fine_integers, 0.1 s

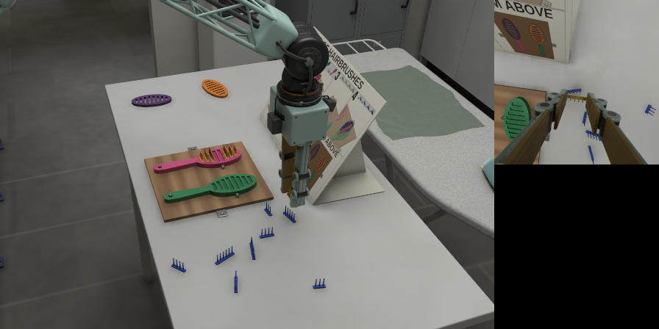R 997 -143 971, 1 -1 -100, 1 -100 1, 41. Base. Camera 577 -1038 1779, 26 76 -60, 95 -32 1
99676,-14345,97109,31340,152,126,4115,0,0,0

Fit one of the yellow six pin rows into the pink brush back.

97968,-9116,97144,31442,168,-51,3152,-2,-6,-1
